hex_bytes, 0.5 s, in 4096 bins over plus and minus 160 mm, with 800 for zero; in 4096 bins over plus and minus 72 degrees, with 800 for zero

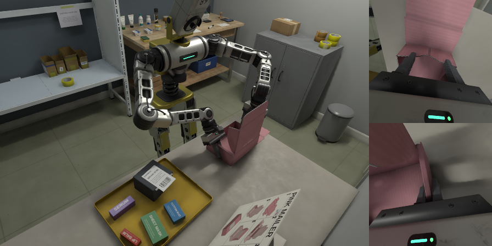R 205 799 773, 40 81 -42, -73 1 -69, 9. L 368 748 932, -10 99 -10, 68 0 -73, 72. Base. Camera 1684, 3 62 78, 100 -4 0

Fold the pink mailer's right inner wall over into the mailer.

8417FF79E8037FD802F08A1C6ED65A7EA87AA8097C800800800
